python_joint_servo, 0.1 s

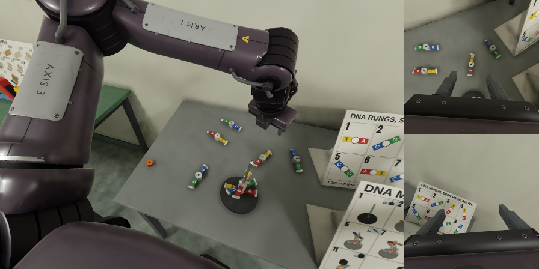R joints 35 108 -42 66 3 58 -105, 509 -668 456, 91 36 -20, 41 -80 43, 110. L joints 125 20 -113 103 -59 3 -26, 552 1 262, 46 -17 -87, -34 -94 0, 60. Torso joints 689. Base. Head 26 47. Camera 126 32 620, 61 30 -73, 44 -90 0
right.servo_j([0.618, 1.890, -0.741, 1.143, 0.051, 1.016, -1.824])
right.gripper.move(0.110)
left.servo_j([2.183, 0.349, -1.967, 1.790, -1.032, 0.058, -0.448])
left.gripper.move(0.060)
torso.move(0.689)
base.move(0.000, 0.000, 0.000)
head.move(0.456, 0.820)

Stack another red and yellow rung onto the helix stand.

right.servo_j([0.619, 1.890, -0.741, 1.143, 0.051, 1.017, -1.824])
left.servo_j([2.108, 0.283, -2.002, 1.644, -0.970, 0.059, -0.551])
head.move(0.454, 0.820)
